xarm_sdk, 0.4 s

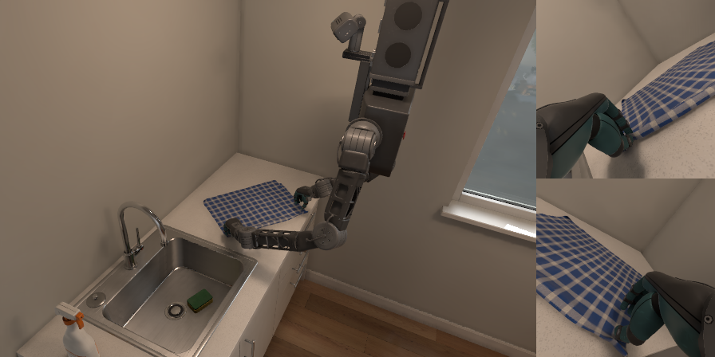R 287 -39 964, 12 -9 -99, 83 -53 15, 28, tips 15 25 124, 21 68 126, 4 68 125, -13 69 122. L 501 273 933, 36 -26 -90, -72 54 -44, 0, tips 17 -45 122, 21 -58 125, 5 -53 124, -13 -52 121. Base. Camera -75 1363 2060, 30 -78 -55, -91 -40 6
right.set_servo_cartesian([287.1, -39.0, 963.7, 171.5, 0.4, 57.4])
right.set_gripper_position(247)
right.move_thumb(15.1, 25.1, 124.1)
right.move_index(21.2, 68.0, 125.6)
right.move_middle(3.8, 67.9, 125.3)
right.move_ring(-12.6, 68.7, 121.8)
left.set_servo_cartesian([501.4, 273.5, 933.3, -153.7, 0.6, -126.8])
left.set_gripper_position(0)
left.move_thumb(17.3, -44.5, 121.6)
left.move_index(21.0, -57.6, 125.5)
left.move_middle(4.7, -53.3, 123.6)
left.move_ring(-12.6, -51.6, 121.3)
base.move(0.0, 0.0, 0.0)

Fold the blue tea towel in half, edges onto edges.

right.set_servo_cartesian([317.8, -53.2, 959.0, 180.1, 0.8, 57.5])
right.set_gripper_position(253)
right.move_thumb(15.0, 25.2, 124.9)
right.move_ring(-12.7, 68.8, 122.0)
left.set_servo_cartesian([502.0, 273.3, 933.4, -153.7, 0.6, -126.8])
left.move_thumb(17.2, -57.0, 116.1)
left.move_index(19.9, -45.0, 120.6)
left.move_middle(3.9, -51.5, 123.0)
